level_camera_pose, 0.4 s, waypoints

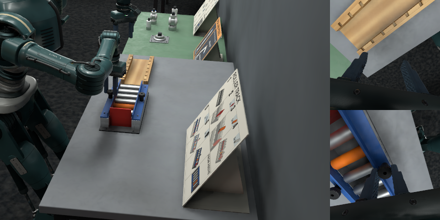R -169 775 1523, -1 100 1, -96 -1 29, 25. L -154 707 1944, 0 100 0, -81 0 -58, 66. Base. Camera 858, 3 49 87, 100 -5 0
R458694631499600501404499529025 L461677736500600500419500442066 B500500500

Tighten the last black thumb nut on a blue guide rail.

R458694631500600501415499553020
